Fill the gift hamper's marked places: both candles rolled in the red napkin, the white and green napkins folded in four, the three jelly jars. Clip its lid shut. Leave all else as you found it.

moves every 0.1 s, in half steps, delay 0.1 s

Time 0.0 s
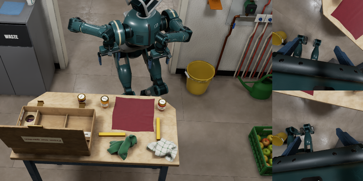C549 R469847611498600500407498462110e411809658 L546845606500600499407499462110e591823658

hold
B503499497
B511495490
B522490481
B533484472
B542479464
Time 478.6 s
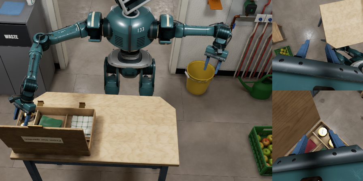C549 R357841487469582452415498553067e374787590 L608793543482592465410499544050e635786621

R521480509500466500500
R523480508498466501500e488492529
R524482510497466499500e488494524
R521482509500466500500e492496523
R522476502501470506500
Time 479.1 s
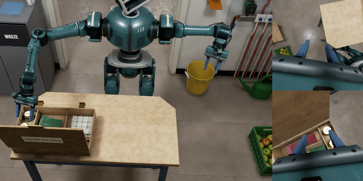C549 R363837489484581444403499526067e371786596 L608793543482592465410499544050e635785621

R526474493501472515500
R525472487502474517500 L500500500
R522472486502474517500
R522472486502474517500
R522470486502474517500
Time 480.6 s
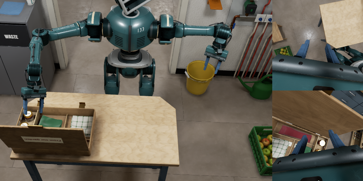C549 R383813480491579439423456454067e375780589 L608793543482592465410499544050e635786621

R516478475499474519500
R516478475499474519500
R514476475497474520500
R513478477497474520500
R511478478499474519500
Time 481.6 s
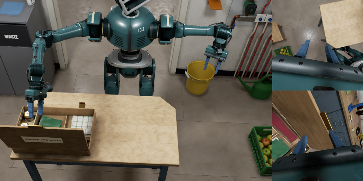C549 R391802468495574433475434429067e383774578 L608793543482592465410499544050e635785621

R516478475499474519500
R515478476499476519500
R509486486499484512500
hold
hold
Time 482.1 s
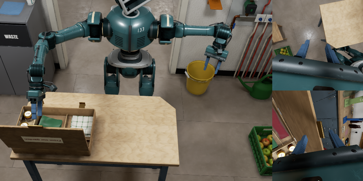C549 R395797463498573432499432427067e389772573 L608793543482592465410499544050e635785621

hold
R500512491500500500503
R500522484
R500524479498500501496
R500524479498500501495
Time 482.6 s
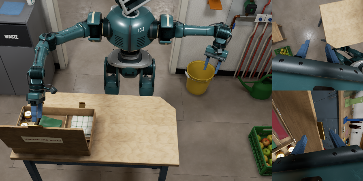C549 R395801460498573432499432427066e390774571 L608793543482592465410499544050e635785621

R501524481
R503522480
R500524482
R500522482
R499514489
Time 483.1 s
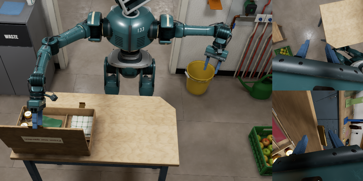C549 R395807456498573432499432427065e394776568 L608793543482592465410499544050e635785621

hold
hold
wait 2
R499500503500500500495
R499500507
R498500510500502500496
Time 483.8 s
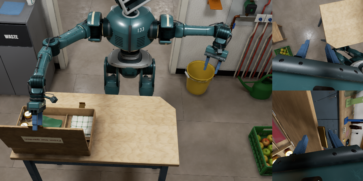C549 R395808455498573431499431427060e395777567 L608793543482592465410499544050e635785621

R497500511e489490513
R497500511e489492513
R495500512
R497500511
R498498510
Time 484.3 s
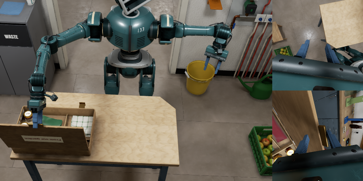C549 R394808458497573431498431427056e391776570 L608793543482592465410499544050e635786621

R498498510500500500495
R501496511
R501500511
R500498509500500500497
R500498509
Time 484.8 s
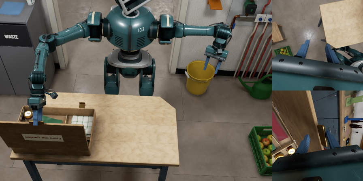C549 R394807461497573431498431427051e389776572 L608793543482592465410499544050e635786621

R501498511
R499498507
hold
R500500500
hold
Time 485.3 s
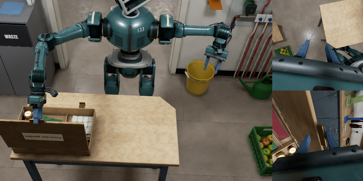C549 R394806463497573431498431427048e387776574 L608793543482592465410499544050e635786621

R501500502500500500496
R500498513502498499500
R501496527502498499492
R501496531
R501496531
R502498529
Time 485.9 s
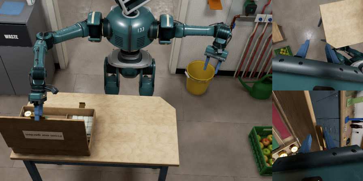C549 R394806467498573432499432427040e384776578 L608793543482592465410499544050e635786621

R502498526500500500495
R502498526
R501498527497498499500
R500498530
R499498532498500501496
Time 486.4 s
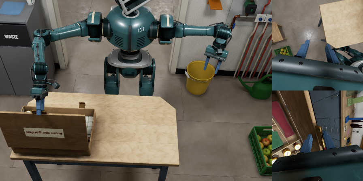C549 R395805476498572431499431428035e377777586 L608793543482592465410499544050e635786621

R499498532498500501500
R498502535e482498534
R499504537497500499500
R500506538497500499497
R500510538
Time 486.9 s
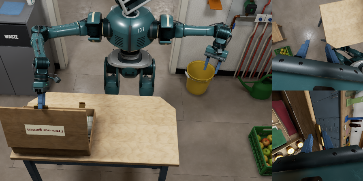C549 R394805484498571429499429429031e373777594 L608793543482592466410499544050e635786621

R501510536498500501500
R502512538496500500500
R504514541496500500497
R502516542496500500500
R503518539495500498500
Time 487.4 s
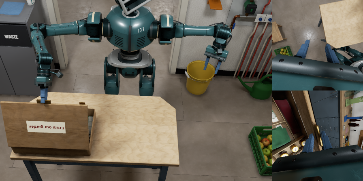C549 R395808495497568427499427432025e369781604 L608793543482592465410499544050e635786621

R501520540495500498500
R499522541494500501497
R501522540494500501507
R503522539496500500500
R502522538496500500500
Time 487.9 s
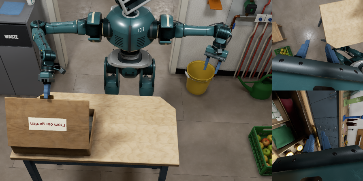C549 R395813506497564423499423436022e366786617 L608793543482592465410499544050e635786621

R501526536493500499500
R502528538493500499500
R500528538494498501500
R501530536496498500500
R502532533496500500500
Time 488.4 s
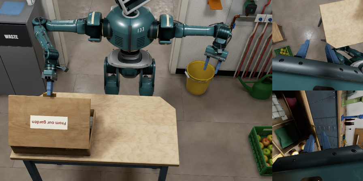C549 R395821517498559419499419441022e365790632 L608793543482592465410499544050e635786621

R502528529496500500500
R499526523496500500500
R499516514
hold
hold
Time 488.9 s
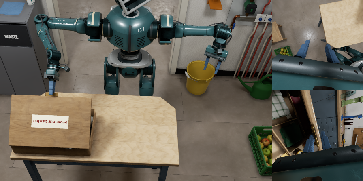C549 R395827523498556417499417444022e366791638 L608793543482592465410499544050e635786621

R500510504496500500500
R501522511491500500500
R501528520491500500500e507512526
R501530524493500499500
R501532522491500500500
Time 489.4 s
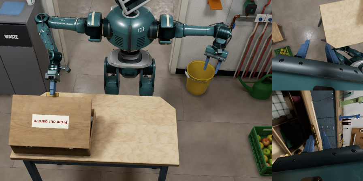C549 R396831526497553415499415447022e367792642 L608793543482592465410499544050e635786621

R501534520491500500500
R501534520493500499500
R500536518494500501500
R499536519494500501500
R499538519493500499504
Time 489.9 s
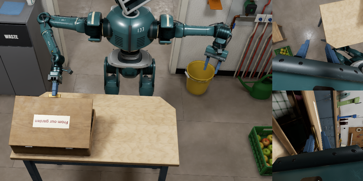C549 R396841531497546411499411454022e368795648 L608793543482592465410499544050e635786621

R500538516493500499500e508522516
R500536513494500501500e506516511
R500536513494500501497e506516511
R500536513494500501500e507520510
R499536512496500500500e503510501
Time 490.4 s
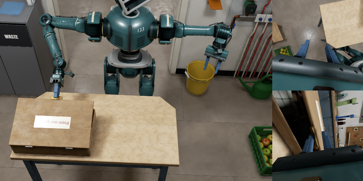C549 R396851536497540409499408460024e371801652 L608793543482592465410499544050e635785621

R499534512496500500500e491482482
R500532509496500500500e482464462
R502530508496500500500e481462451
R503526505496500500504e484470452
R502526504496500500500e487480455
